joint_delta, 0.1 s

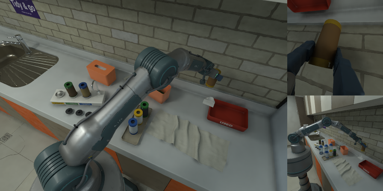R joints 16 58 64 0 8 0, 895 -246 265, 73 -21 -65, 27 96 0, 55. Torso joints 391. Base. Camera 49 -263 901, 56 33 -76, 53 -85 1

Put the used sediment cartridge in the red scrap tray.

R534528461485508514491 B500500500
